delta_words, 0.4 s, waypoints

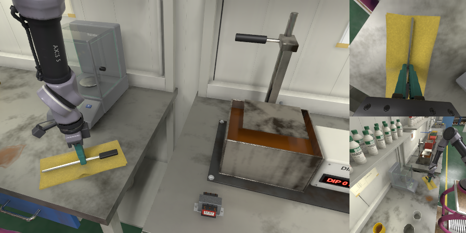R -293 539 480, -4 100 3, -37 -4 93, 6. Camera 556, 0 61 79, 100 0 0

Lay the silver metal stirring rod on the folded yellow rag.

R right 0 tipaway 0 open 28
